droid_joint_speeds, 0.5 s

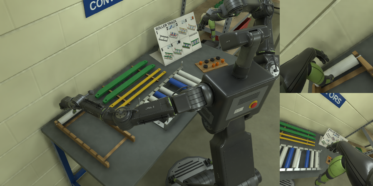R joints 136 18 -67 105 -75 112 -88, 296 -11 522, 0 0 -100, 100 0 0, 96, tips 15 -12 123, 21 106 124, 4 106 125, -13 107 122, -28 104 102. L joints 41 67 -39 45 79 -32 -6, 522 709 76, 19 9 -98, -89 -42 -21, 44, tips 16 -18 125, 24 -76 126, 6 -76 126, -10 -40 66, -21 -40 59. Torso joints 475. Base. Camera -532 752 1156, 65 -31 -70, -43 -90 0

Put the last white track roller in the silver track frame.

[0.00, 0.00, 0.00, 0.00, 0.00, 0.00, 0.00, 0.00, 0.000, 0.000, 0.000, 0.000, 0.000, 0.000, 0.000, 0.000, 0.000, 0.000, 0.000, 0.000, 0.000, 0.000, 0.000, 0.01, -0.22, 0.06, -0.32, 0.09, 0.12, -0.29, 0.55, 0.000, 0.000, 0.000, 0.000, 0.000, 0.000, 0.000, 0.000, 0.000, 0.000, 0.000, 0.000, 0.000, 0.000, 0.000, 0.000, 0.000, 0.000, 0.000]
